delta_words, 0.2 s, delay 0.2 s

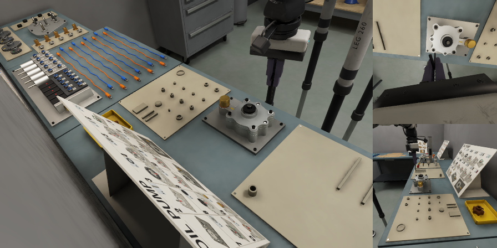R 166 368 487, 0 100 0, -89 0 46, 4. Base. Camera 527, -9 71 70, 99 13 0

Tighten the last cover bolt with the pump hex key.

R left 17 up 1 away 1 ccw 16 close 4
